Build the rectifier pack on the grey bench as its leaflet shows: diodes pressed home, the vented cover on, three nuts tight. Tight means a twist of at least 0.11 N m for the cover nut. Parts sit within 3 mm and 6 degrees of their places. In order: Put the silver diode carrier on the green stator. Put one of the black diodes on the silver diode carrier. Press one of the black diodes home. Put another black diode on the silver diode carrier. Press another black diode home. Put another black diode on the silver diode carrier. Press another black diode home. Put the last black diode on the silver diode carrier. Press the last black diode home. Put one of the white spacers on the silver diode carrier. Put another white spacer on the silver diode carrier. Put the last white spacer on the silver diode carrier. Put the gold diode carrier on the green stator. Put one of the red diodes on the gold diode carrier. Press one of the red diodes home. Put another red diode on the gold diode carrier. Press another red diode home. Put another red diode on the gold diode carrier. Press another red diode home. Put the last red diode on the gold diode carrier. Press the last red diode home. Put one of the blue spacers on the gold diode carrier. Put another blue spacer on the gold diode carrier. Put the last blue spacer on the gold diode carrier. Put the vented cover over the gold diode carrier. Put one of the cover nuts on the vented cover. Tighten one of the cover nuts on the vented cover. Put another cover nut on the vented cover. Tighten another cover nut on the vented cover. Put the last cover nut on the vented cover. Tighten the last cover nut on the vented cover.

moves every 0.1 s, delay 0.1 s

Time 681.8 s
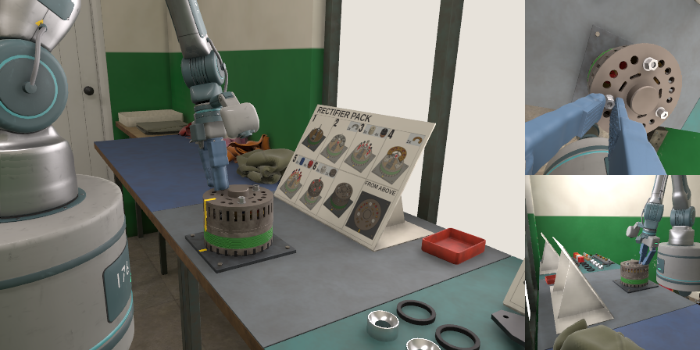C516 R478569466514597478549474417011e442423443

R497499499500514500500
R497499499501517500500
R497499499501518500500
R497499499500518500500
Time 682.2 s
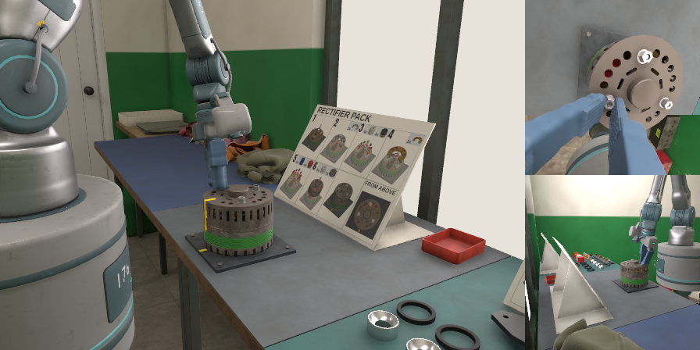C516 R477569466509597476531474408011e443424444

R497499499500518500500
R497499499500519500500
R497499499500519500500
R497499500500518500500
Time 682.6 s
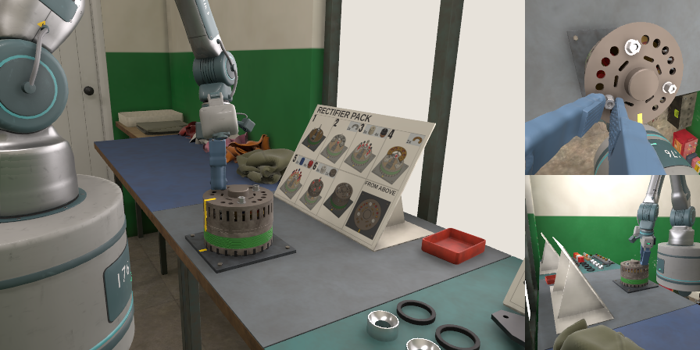C516 R476569466502597474504474403011e445425445

R497499499500518500500
R497499499500519500500
R497499499500519500500
R497499499500518500500
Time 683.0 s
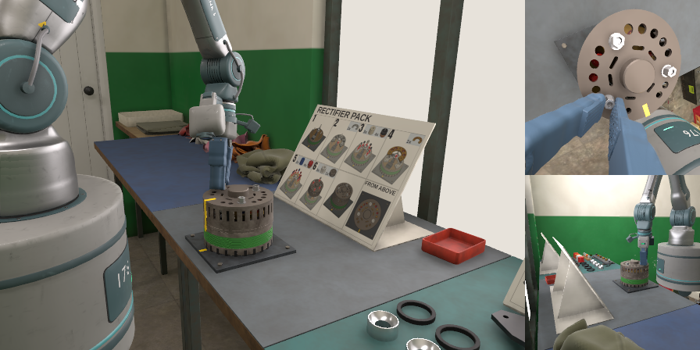C516 R476569467495597475478474406011e447426445

R497499500500518500500
R497499500500519500500
R498499500501519500500
R498499500501519500500
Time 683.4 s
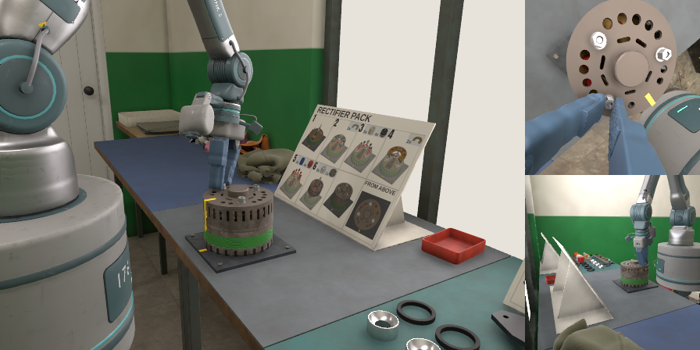C516 R476569468488597477453474415011e449426444

R498499500500518500500
R498499500500518500500
R498499500500519500500
R498499500500519500500
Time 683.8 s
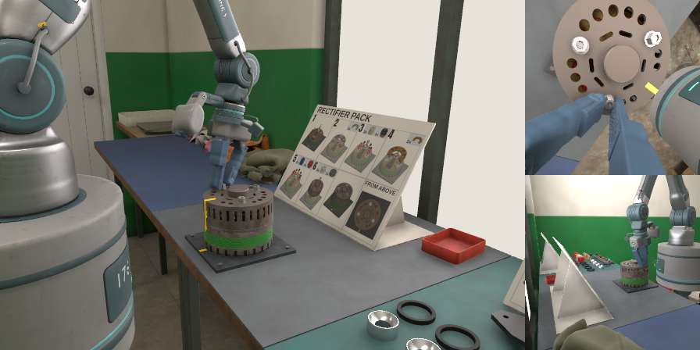C516 R475569469482597482432475431011e450427443

R498499500500518500500
R498499500500518500500
R498499500500519500500
R498499499500519500500
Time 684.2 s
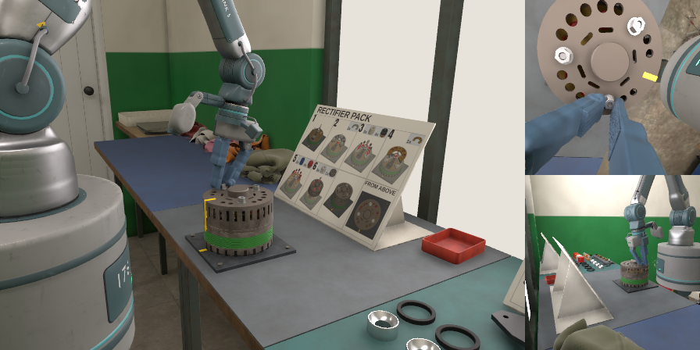C516 R476569469478597487416475452011e452427441

R498499499500519500500
R498499499500518500500
R498499499500518500500
R498499499500518500500
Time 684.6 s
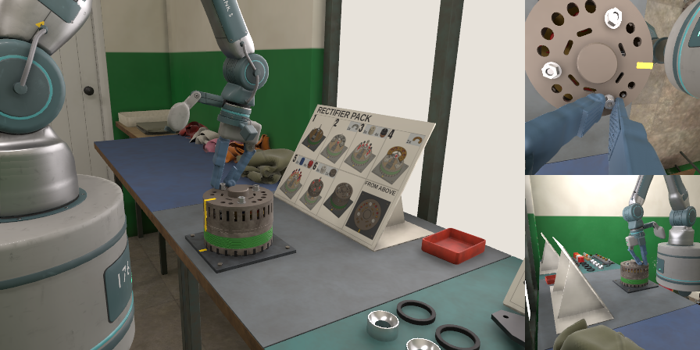C516 R476569470475597494406475477011e453426440

R498499499500516500500
R498499499500512500500
hold
hold
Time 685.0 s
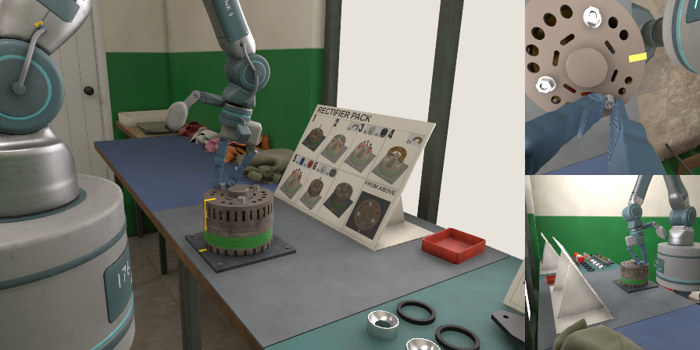C516 R476569471475597500403475497011e454426438

R499499499500500500500
hold
hold
hold
R499499499500500500500
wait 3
R499499499500500500514
R498499498500500500505
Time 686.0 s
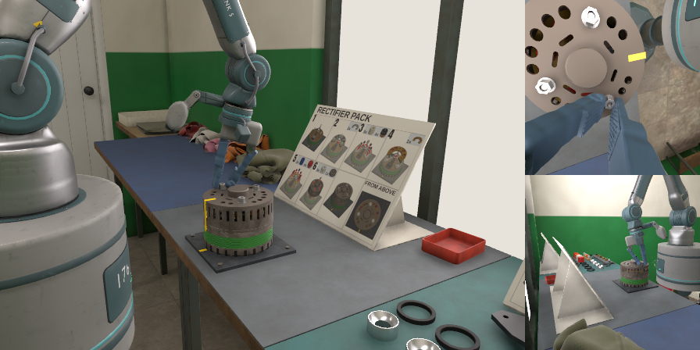C516 R476569471474597500403474498011e454426438

R497499498
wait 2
R499499499
R499499499500499500500
R498499498500495500500
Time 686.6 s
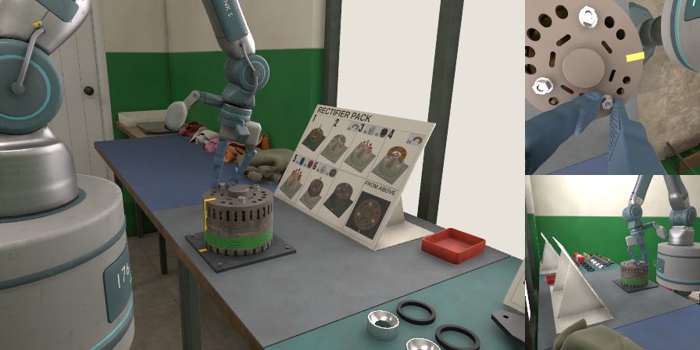C516 R476569470474597500403474498016e454426438

R498498498500491500500
R499498497500487500500
R499498497500483500500
R498499497500481500500
